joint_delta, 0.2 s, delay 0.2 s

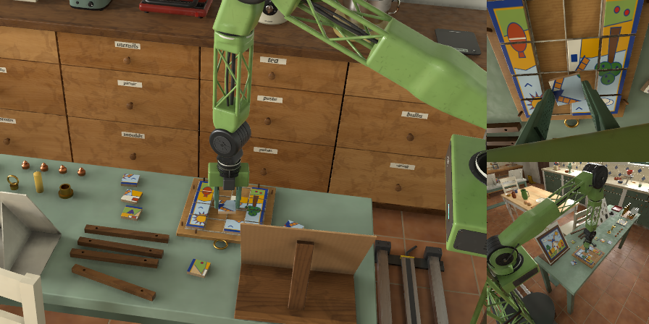R joints 6 64 117 6 -1 60, 740 -75 45, 0 0 -100, -96 -29 0, 49. Torso joints 902. Base. Camera 410 1330 1262, 16 -79 -59, -97 -24 5

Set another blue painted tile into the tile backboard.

R503504530470470631494 B500500500
